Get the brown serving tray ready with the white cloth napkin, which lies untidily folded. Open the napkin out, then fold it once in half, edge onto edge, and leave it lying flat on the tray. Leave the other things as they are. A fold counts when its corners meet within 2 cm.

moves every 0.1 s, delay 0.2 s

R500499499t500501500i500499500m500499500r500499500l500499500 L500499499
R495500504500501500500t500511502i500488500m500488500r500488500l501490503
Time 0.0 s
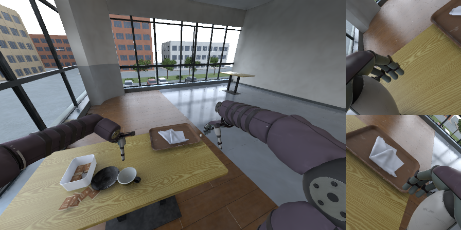C528 R559609381500600500465500594114t515476637i521609641m504609641r487610636l472611618e560539268 L428626375500600500535500406114t515524637i521391641m504391641r487390636l472389618e406556265

R487502512500503501500t500513502l501488502
R478506523500506501500t500516501i500489500m500488500r500488500l500486501
R470509532500509502500t500513500i500488500m500488500r500488500l500489500
R463512538500510502500t500512500i500488500m500488500r500488500l500489500
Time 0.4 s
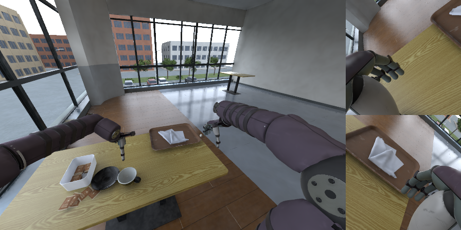C528 R556609383499600500467500594095t515488640i521598641m504598641r487599636l473599621e560539269 L428626375500600500535500406114t515524637i521391641m504391641r487390636l472389618e406556265

R459513542500511502500t500512500i500488500m500488500r500488500l500489500
R457515544501511502500t500511500i500488500m500488500r500488500l500489500
R457516544501511502500t500509500i500488500m500488500r500488500l500490500
R457518544502510502500t500499500i500499499m500500499r500496500l500497500
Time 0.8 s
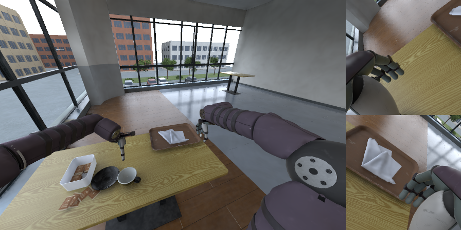C528 R545614396498600498478501598062t515505640i521582641m504582641r487583636l473583621e565542279 L429626375500600500535500406114t515524637i521391641m504391641r487390636l472389618e406556265

R457519544501510502500t500510499i500495499m500499499r500497500l500498500
R457521544501510502500t500499500i500497500m500496500r500498500l500498500
R458522544501510502500t500501500m500496501r500497500
R458524544501510501500t500497500m500501500
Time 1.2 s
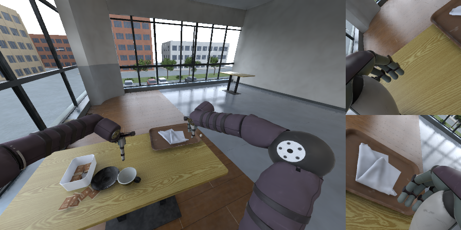C528 R530620410495600499490501599046t515514639i521574640m504576640r487574636l473577621e571549296 L429626375500600500535500406114t515524637i521391641m504391641r487390636l472389618e406556265

R459524543501510501500t501512499i500493499m500498499e485534556
R459526543501510501500t500499500i500499500m500499500e479536554
R460526543501510501500t500508499i500496499m500495500e474537551
R461527543501510501500t499495501i500503501m500499501e468539548
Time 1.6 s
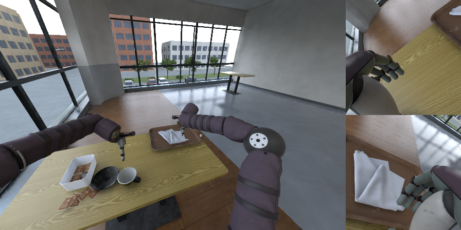C528 R518627423493600499500501600043t515514639i521570640m504574640r488572636l473575621e569559315 L429626375500600500535500406114t515524637i521391641m504391641r487390636l472389618e406556265

R461527542501509501500
R462529541501509501500t500495500
R462531541501509501500i500501500
R464532539502508501500
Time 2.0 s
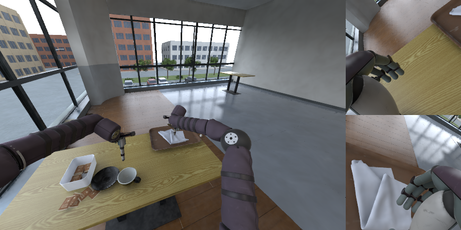C528 R505636438492600500511501599042t515514640i521570641m504571641r488572636l473575621e559572332 L429626375500600500535500406114t515524637i521391641m504391641r487390636l472389618e407556265

R466532537502507501500
R471529531502506500500
R477524525501505500500
R485516517
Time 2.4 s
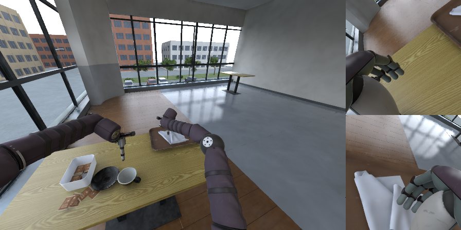C528 R493646451490600501520501598044t515512639i521571641m504571641r488572636l473575621e544586343 L429626375500600500535500406114t515524637i521391641m504391641r487390636l472389618e407556264

R492508509501502500500
hold
hold
hold
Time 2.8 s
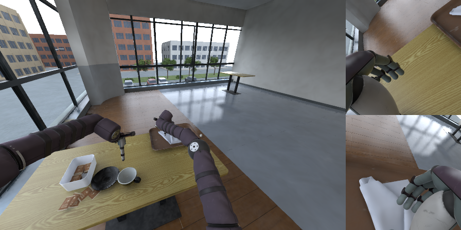C528 R487653458490599502525500597044t515512639i521571641m504571641r488572636l473575621e532597347 L429626375500600500535500406114t515524637i521391641m504391641r487390636l472389618e407556264

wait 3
R501498498
hold
R501498498
hold
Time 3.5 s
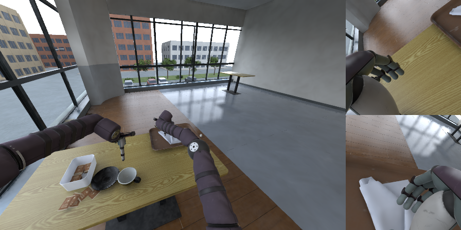C528 R487653458490599503525500597044t515512639i521571641m504571641r488572636l473575621e531597347 L429626375500600500535500406114t515524637i521391641m504391641r487390636l472389618e407556264

hold
R501510499
R503520500
R504528500e505513505
R504526501
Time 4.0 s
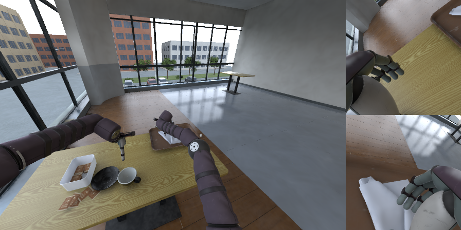C528 R487654458490599503525500597044t515512639i521571641m504571641r488572636l473575621e532597347 L429626375500600500535500406114t515524637i521391641m504391641r487390636l472389618e407556264

R502517500500500501500
hold
hold
R501500499
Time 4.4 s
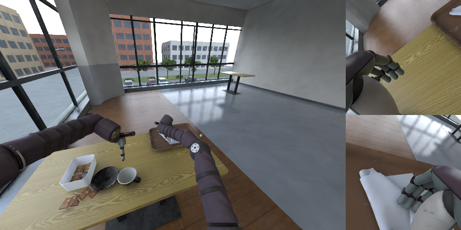C528 R488662459490599503525500597044t515512639i521571641m504571641r488572636l473575621e533600348 L429626375500600500535500406114t515524637i521391641m504391641r487390636l472389618e407556264

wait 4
R500500499
R500501499
R500503499
R500503499
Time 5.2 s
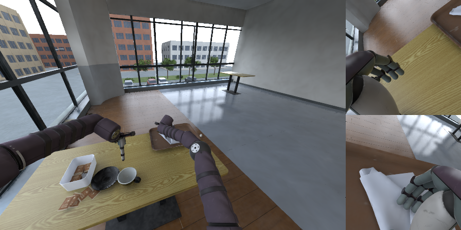C528 R488663459490599503525500597044t515512639i521571641m504571641r488572636l473575621e534600348 L429626375500600500535500406114t515524637i521391641m504391641r487390636l472389618e407556264

R500503498
R500503499
hold
R500501499
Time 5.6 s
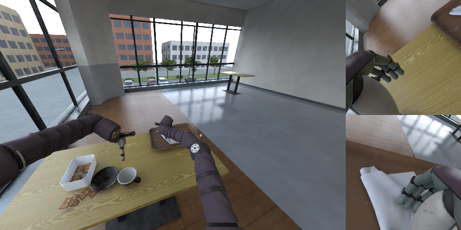C528 R488664459490599503525500597044t515512639i521571641m504571641r488572636l473575621e534601348 L429626375500600500535500406114t515524637i521391641m504391641r487390636l472389618e407556264

Rm500501500
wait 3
R500501499
Rr500501500
R500502499
Rm500502501
Ri500501500
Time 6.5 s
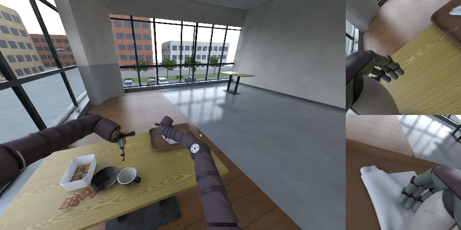C528 R488664459490599503525500597044t515512639i521571641m504571640r488572636l473575621e534601349 L429626375500600500535500406114t515524637i521391641m504391641r487390636l472389618e407556264

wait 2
Rt500505500i500495500m500496501r500495500l500495500
R500502498
Ri500495500m500496500r500495500l500495500
R500503498t500504500i500495500m500496500r500495500l500495500
Ri500495500m500496500r500495500l500495500
Rt500504500i500495500m500496501r500495500l500495500
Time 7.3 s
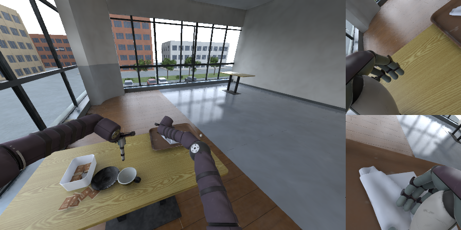C528 R488665459490599503525499597035t515517639i521566641m504567640r488567636l473570621e534601349 L429626375500600500535500406114t515524637i521391641m504391641r487390636l472389618e407556265

Rt500504500i500495500m500497501r500495500l500495500
Rt500504500i500495500m500496501r500495500l500495500
Rt500504500i500495500m500496501r500495500l500494500
Rt500504500i500495500m500496501r500495500l500494500
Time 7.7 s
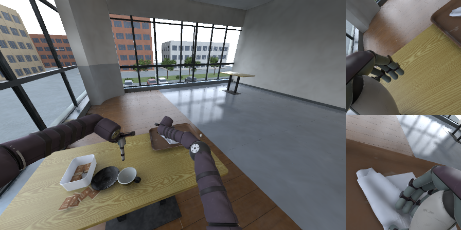C528 R488665459490599503525499597025t515520639i521560641m504561640r488561636l473563621e534601349 L429626375500600500535500406114t515524637i521391641m504391641r487390636l472389618e407556265

R499503498t500504500i500495500m500496501r500495500l500494500
Rt500504500i500495500m500496501r500495500l500494500
Rt500505500i500495500m500496501r500495500l500494500
Rt500505500i500495500m500496500r500495500l500494500
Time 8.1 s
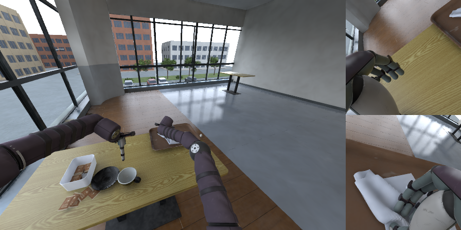C528 R488665459490599503525500597016t515524640i521554641m504555640r488554636l473555621e534601349 L429626375500600500535500406114t515524637i521391641m504391641r487390636l472389618e407556265

Rt500506500i500494500m500496500r500495500l500494500
Rt500506500i500494500m500496501r500495500
R500503498t500506500i500494500m500496501r500495500
Rt500507499i499498499m500496500
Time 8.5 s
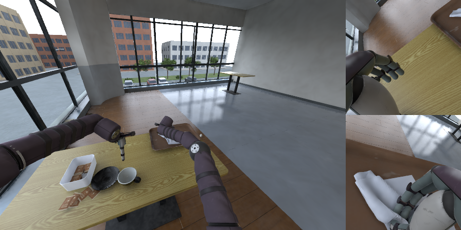C528 R487665459490599503525500597007t515528640i521549641m504550640r488548636l473548621e533601349 L429626375500600500535500406114t515524637i521391641m504391641r487390636l472389618e407556265

Rt500503499m500495500
R500503498t500507498i499495498m500499499
Rt500513497i499491497m500499499
Rt501519495i499489496m500498498
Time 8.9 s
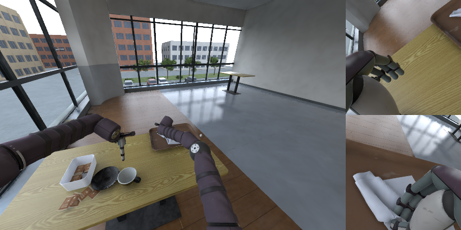C528 R487664459490599503525500597001t515530640i521546641m504544641r487543636l473545621e533601349 L429626375500600500535500406114t515524637i521391641m504391641r487390636l472389618e407556265

Rt501519494i498489495
R500503499t501519494m500496498
hold
Ri499488495
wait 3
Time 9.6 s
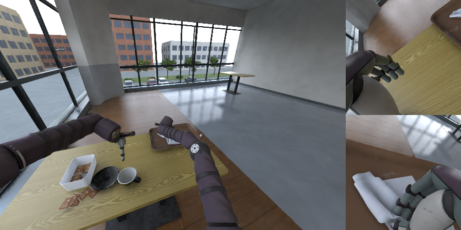C528 R488664459489599503525500597000t515531640i521545642m504546640r487543636l473545621e533601349 L429626375500600500535500406114t515524637i521391641m504391641r487390636l472389618e407556265

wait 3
R500498498
R500490493499496499500
R500483486499491498500
R500479477500485497500
R501481469500481497500
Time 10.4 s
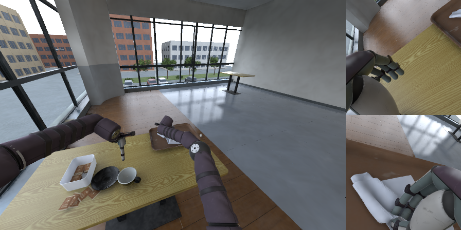C528 R487664458490599502524500597000t515532640i523544642m504545640r487543636l473545621e534601348 L429626375500600500535500406114t515524637i521391641m504391641r487390636l472389618e407556265

R501486465500478497500
R502490463499476498500
R503494463499476499500e537479486
R505495463499476499500e536482486
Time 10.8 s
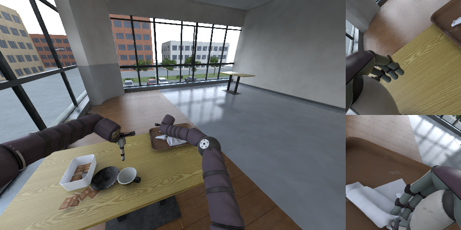C528 R488659451493600501509500600000t515532640i523544642m504545640r487543636l473545621e543590345 L429626375500600500535500406114t515524637i521391641m504391641r487390636l472389618e407556264

R507497464500476499500e535485486
R509497464500475498500
R511499465500475498500
R512499466501476498500t502518494
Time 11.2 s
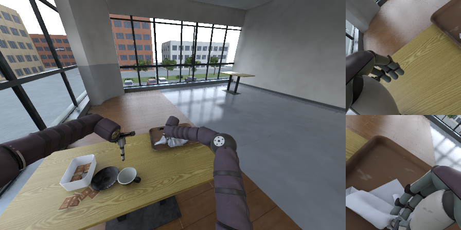C528 R489657440495600499481500598000t515533640i523545642m504545640r487543636l473545621e555583340 L429626375500600500535500406114t515524637i521391641m504391641r487390636l472389618e407556264

R512499466501476499500
R512499465501476499500
R513499465500476499500
R514500464500476498500e531502487
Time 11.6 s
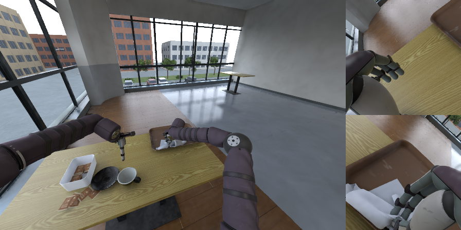C528 R493657427498600499452500588000t515533640i523545642m504545640r487543636l473545621e566578334 L429626375500600500535500406114t515524637i521391641m504391641r487390636l472389618e407556265

R515500462500476499500e533506487
R516500461500476499500
R518501459500475500500
R520502457500475500500
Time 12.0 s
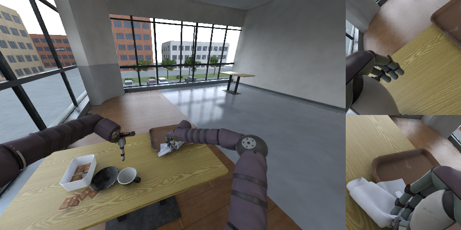C528 R498657415500600500430500571000t515533640i523545642m504545640r487543636l473545621e576577329 L429626375500600500535500406114t515524637i521391641m504391641r487390636l472389618e406556265

R524503455499476500500
R526504454499476500500e538517481
R528506453499476500500e539520480
R529508453499477500500e538521479
